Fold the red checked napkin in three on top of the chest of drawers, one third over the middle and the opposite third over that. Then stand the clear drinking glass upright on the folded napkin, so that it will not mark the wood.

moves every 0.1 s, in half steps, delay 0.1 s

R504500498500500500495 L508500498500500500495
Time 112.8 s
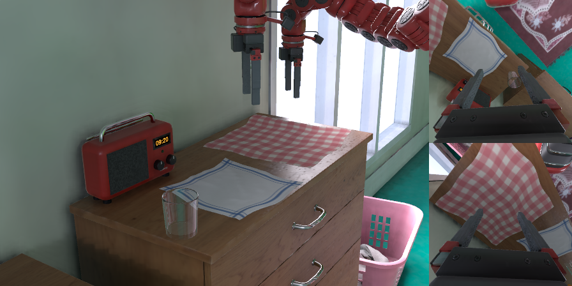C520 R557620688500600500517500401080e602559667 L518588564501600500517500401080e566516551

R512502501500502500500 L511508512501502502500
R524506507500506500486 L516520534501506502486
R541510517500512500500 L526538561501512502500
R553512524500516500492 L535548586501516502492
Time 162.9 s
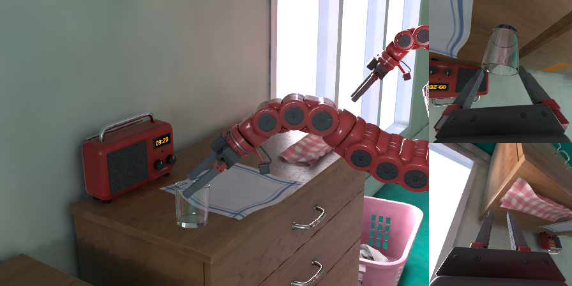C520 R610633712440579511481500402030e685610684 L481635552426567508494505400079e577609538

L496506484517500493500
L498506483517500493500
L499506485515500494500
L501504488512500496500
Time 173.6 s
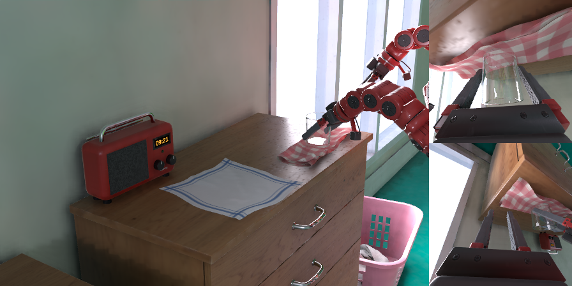C520 R610633712440579511481500402030e685609684 L574651677459566563416500446080e634626601

Le488520511
Re499498503
Le484516504
Le478516501
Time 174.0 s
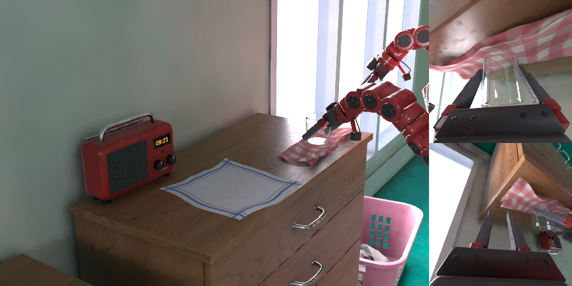C520 R610633712440579511481499402030e685609684 L574651677460566563416500446080e633629602

Le474522498
Le476510497
Le478504496
Le477504494
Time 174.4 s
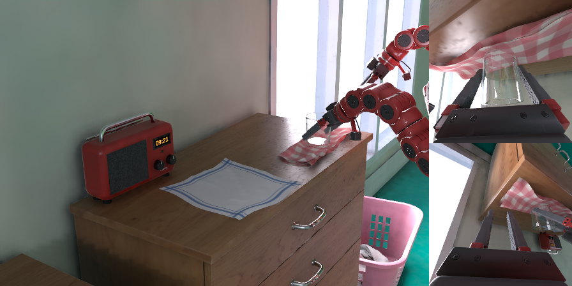C520 R610633712440579511481500402030e685610684 L574651677459566563416500446080e629633601

Le476504490
Le475500491
Le476498488
Le476494488
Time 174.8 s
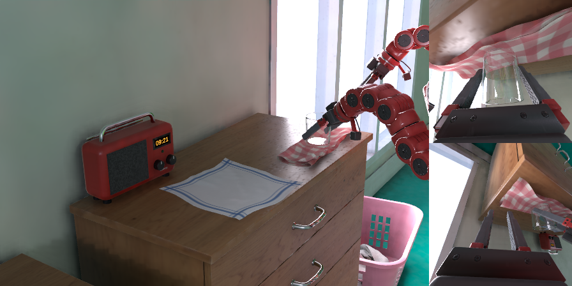C520 R610633712440579511481499402030e685610684 L574651677459566563416500446080e625634599

Le477492487
Le479490486
L504502498e478488489
Le480486488
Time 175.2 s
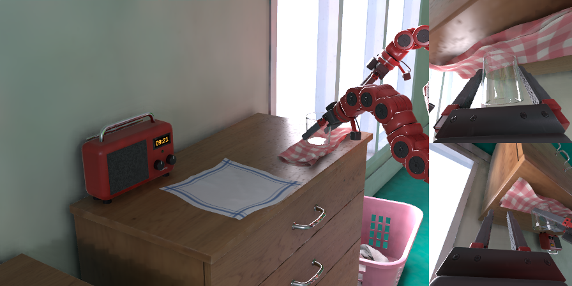C520 R610633712440579511481500402030e685610684 L574651677459566563416500446080e621633597

Le483482489
Le486480487
Le491478487
Le493474488
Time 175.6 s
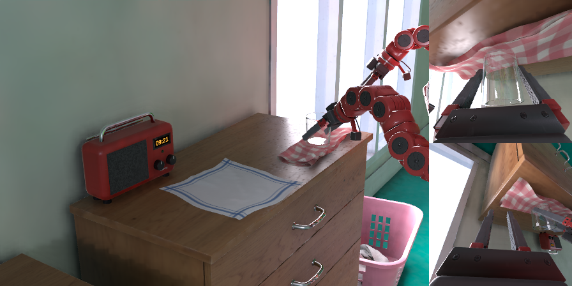C520 R610633712440579511481499402030e685610684 L574651677460566563416500446080e619631594

L503498494
L509494484
L519486472
L528474455e485486463
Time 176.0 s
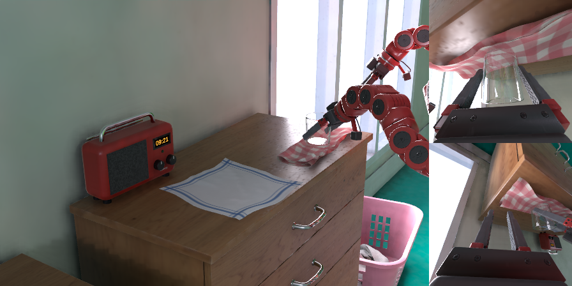C520 R610633712440579511481499402030e685610684 L575650676459566563416500446080e618629590

L536460444497500499500e482474458
L539442441494500497500e476452468
L538428443489500492500e475430486
L533416451485500490500e478404498
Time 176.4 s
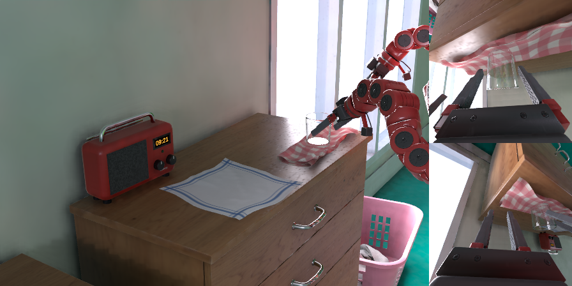C520 R610633712440579511481499402030e685610684 L581642667460567562416500445080e614623583

L526412456483500489500e482390505
L521420466484500491500e492400518
L515434476486500491500e499422523
L510462488
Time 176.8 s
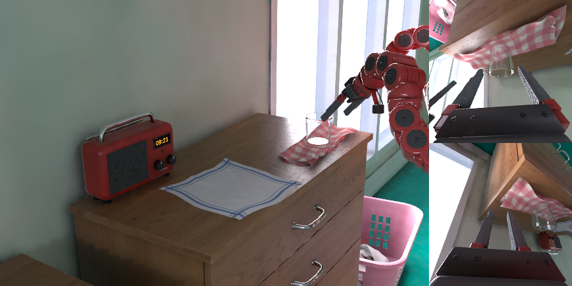C520 R610633712440579511481500402030e685610685 L585627660464574556416500445080e612607584

hold
hold
hold
R513492502501504502515 L485488485500496500500
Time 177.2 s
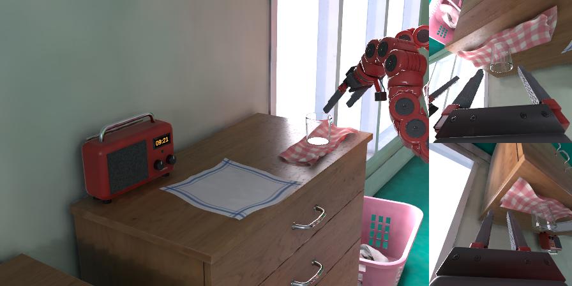C520 R610633712440579511481500402030e685610684 L586624659465577554416500446080e612605585

R527484508501508502537 L467474472500492500500
R539474513500510500500 L445458457500488500500
R545472517500512500533 L438450452500486500500
R543474516500512500500 L441452454501486502500
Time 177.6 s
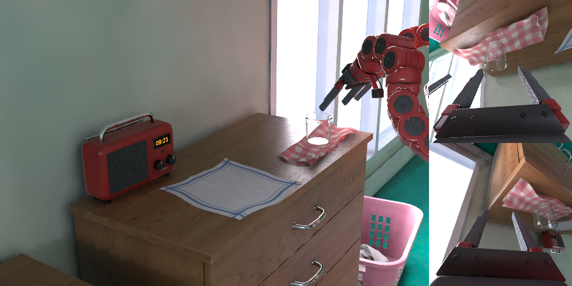C520 R615629714440579514476499403076e688607684 L578618653462577552420501441080e608600583

R536478512500510500500 L455462463501488502500
R523486506 L473478476
L489490488500496500500
hold
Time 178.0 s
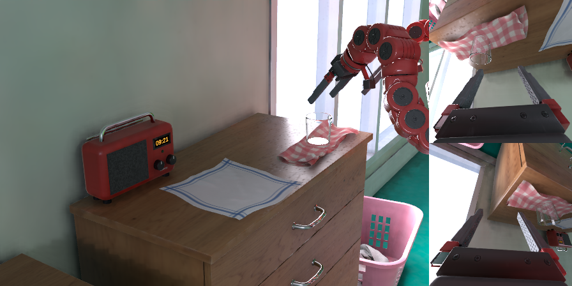C520 R620626716441579517472499404080e691605683 L572613648460577550423501437080e607596581

R502502499
hold
hold
L504500498
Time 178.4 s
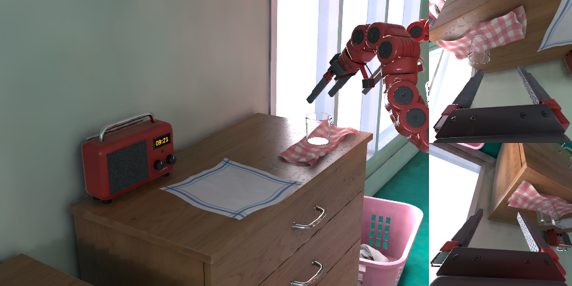C520 R620627716441579517472499404080e691605683 L571613648459577550423501436080e607596581

hold
hold
hold
hold
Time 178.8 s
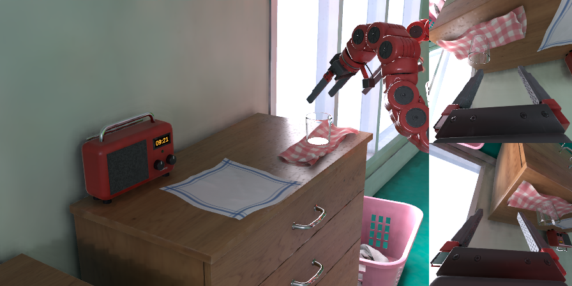C520 R620627716441579517472499404080e691605683 L571613648459577550423500436080e607596581

hold
hold
hold
hold
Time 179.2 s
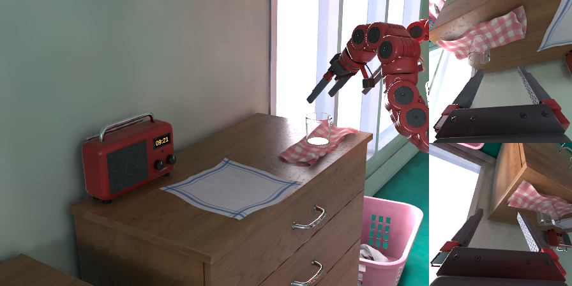C520 R620627716441579517472499404080e691605683 L571613648459577550423500436080e607596581

done
